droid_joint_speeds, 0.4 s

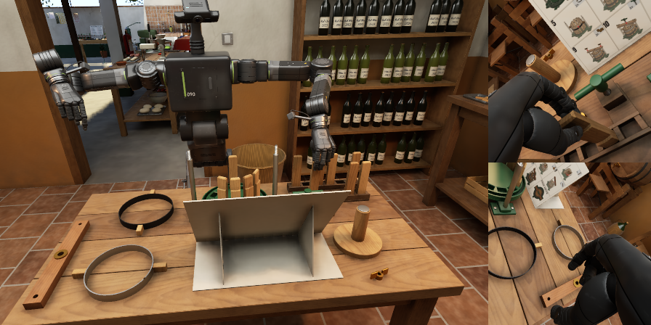R joints 53 82 -27 105 103 -79 -18, 409 -390 346, 0 0 -100, 76 64 0, 35, tips 14 12 124, 15 81 125, 7 44 74, -10 40 66, -22 39 60. L joints 98 81 -111 104 66 -42 35, 472 428 163, 0 0 -100, -100 1 0, 6, tips 16 -35 124, 23 -57 125, 7 -56 125, -9 -40 63, -21 -39 57. Torso joints 297. Base. Camera 1398 84 664, -89 7 -45, 9 100 -2

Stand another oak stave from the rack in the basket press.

[0.00, 0.00, 0.00, 0.00, 0.00, 0.00, 0.00, 0.64, 0.000, 0.000, 0.000, 0.000, 0.000, 0.000, 0.000, 0.000, 0.000, 0.000, 0.000, 0.000, 0.000, 0.000, 0.000, 0.06, 0.02, 0.08, 0.03, 0.08, -0.12, -0.07, 1.00, 0.000, 0.000, 0.000, 0.000, 0.000, 0.000, 0.000, 0.000, 0.000, 0.000, 0.000, -0.007, -0.001, -0.002, -0.007, 0.000, 0.000, 0.000, 0.000]
